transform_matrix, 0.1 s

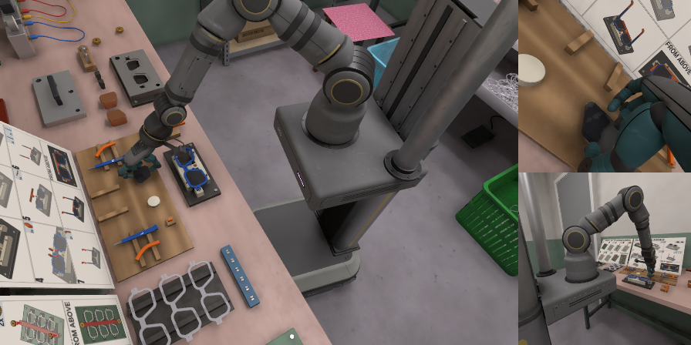R 546 -58 817, -1 1 -100, 99 16 -1, 28, tips 13 11 91, 13 67 91, 5 36 62. Base. Camera 461 498 1580, -23 -52 -82, -95 29 9
matrix: -0.161 0.987 -0.006 0.546 0.987 0.161 0.005 -0.058 0.006 -0.005 -1.000 0.817; gripper: 0.028; thumb: 0.013 0.011 0.091; index: 0.013 0.067 0.091; middle: 0.005 0.036 0.062
base: 0.000 0.000 0.000

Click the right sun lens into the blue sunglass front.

matrix: -0.160 0.987 -0.005 0.546 0.987 0.160 0.004 -0.059 0.005 -0.004 -1.000 0.814
